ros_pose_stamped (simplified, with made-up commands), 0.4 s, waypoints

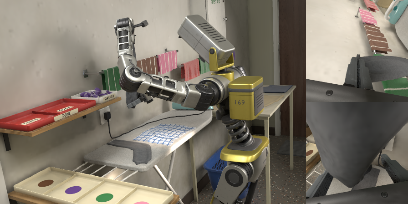R 506 111 1095, 75 52 -41, 56 -83 0, 95. L 465 84 1435, 46 -85 -26, -12 23 -96, 3. Base. Camera -568 1483 1513, 55 -80 -24, -84 -54 -10
right_pose: {position: {x: 0.5059, y: 0.1111, z: 1.0954}, orientation: {x: -0.801, y: -0.248, z: -0.520, w: 0.161}}
right_gripper: {position: 0.0951}
left_pose: {position: {x: 0.4655, y: 0.0836, z: 1.4351}, orientation: {x: -0.194, y: 0.771, z: -0.588, w: 0.150}}
left_gripper: {position: 0.0026}
base: {forward: 0.0000, left: 0.0000, turn_left: 0.000}

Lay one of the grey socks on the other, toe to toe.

right_pose: {position: {x: 0.5071, y: 0.1119, z: 1.0944}, orientation: {x: -0.801, y: -0.248, z: -0.520, w: 0.161}}
left_pose: {position: {x: 0.4655, y: 0.0834, z: 1.4351}, orientation: {x: -0.195, y: 0.771, z: -0.588, w: 0.149}}
left_gripper: {position: 0.0000}
